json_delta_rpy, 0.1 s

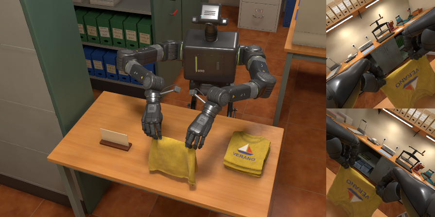R 708 -137 247, 26 16 -95, 96 2 27, 0, tips 15 39 123, 22 49 125, 5 51 126, -11 43 119, -28 49 109. L 730 -3 246, 20 -24 -95, -91 32 -27, 0, tips 18 -41 124, 23 -54 127, 6 -53 125, -13 -47 122, -27 -49 109. Base. Camera 1717 157 1260, -75 -20 -64, -22 98 -5

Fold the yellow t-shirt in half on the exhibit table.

{"right": {"position": {"x": 3.5, "y": -0.3, "z": -4.5}, "rotation": {"roll": -0.5, "pitch": -1.6, "yaw": 0.0}}, "left": {"position": {"x": 4.0, "y": -0.6, "z": -4.8}, "rotation": {"roll": -0.3, "pitch": -2.0, "yaw": 0.0}}}
